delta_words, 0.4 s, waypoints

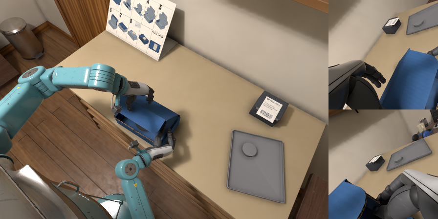R 19 734 308, 19 26 95, 96 16 -24, 0, tips 17 35 125, 22 48 125, 6 51 125. L -89 645 383, -6 100 -4, -85 -7 -52, 65, tips 15 -7 125, 21 -87 125, 4 -87 125. Base. Camera 833, 1 87 49, 100 -1 0

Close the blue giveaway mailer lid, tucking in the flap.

R right 1 down 4 ccw 1t502520493i498491496m500492496 L down 5 away 1 tipaway 0 open 1t501500500 B500500500
